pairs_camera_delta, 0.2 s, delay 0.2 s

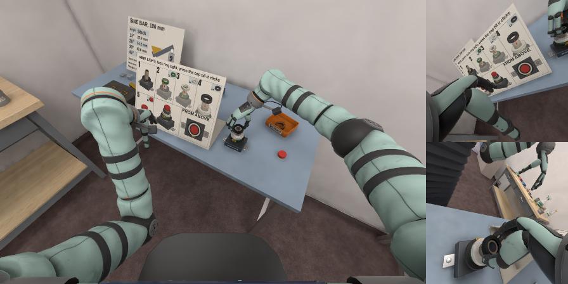R 101 -55 669, 0 61 79, -97 18 -14, 37, tips 13 13 104, 18 63 105, 3 63 105. L -194 -28 523, 0 61 79, 0 79 -61, 81, tips 13 10 103, 18 -89 104, 3 -90 105. Base. Head 0 50. Camera 1462, 0 -61 -79

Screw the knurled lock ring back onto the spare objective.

R: position x=-1 y=+4 z=+6 grip=-15 thumb thumb_x=+1 thumb_y=+13 thumb_z=-2 index index_x=+0 index_y=-8 index_z=-1 middle middle_x=+0 middle_y=-5 middle_z=-1 | L: position x=+0 y=+0 z=+0 rotation rx=+0.1 ry=+0.0 rz=+0.0 | base forward=+0 left=+0 turn_left=+0.0
